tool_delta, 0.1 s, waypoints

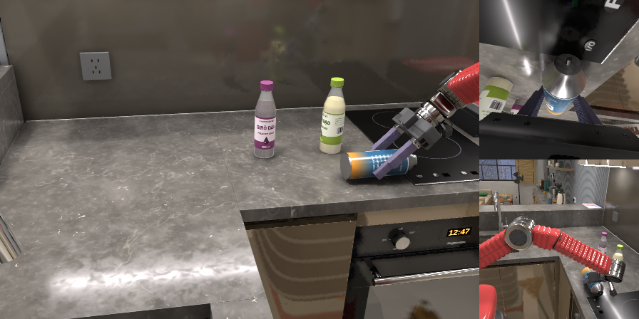R 348 567 1093, -69 71 -14, 19 0 -98, 65. Camera 1479, 1 45 89, 100 -1 0

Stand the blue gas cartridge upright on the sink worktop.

R481502487500500500490
